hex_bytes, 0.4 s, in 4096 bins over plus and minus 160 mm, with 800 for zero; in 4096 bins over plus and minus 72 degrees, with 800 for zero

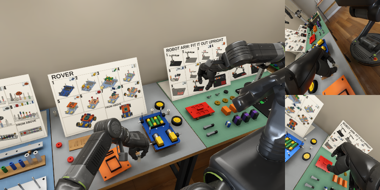R 269 515 690, 0 100 0, -38 0 92, 18, tips 15 24 124, 15 70 125, 7 43 74, -10 40 66, -21 39 59. L -11 701 453, 0 100 0, -93 0 -38, 2, tips 15 -34 124, 16 -57 126, 7 -44 65, -10 -41 58, -21 -40 52. Base. Camera 758, 0 64 77, 100 0 0

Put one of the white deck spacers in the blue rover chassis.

800800800800800800CE980080080080080080080080080080080080080080080072274D589800800800FFF8008008008008008008017F27EC7F97E27E97FB7F47F5800800800
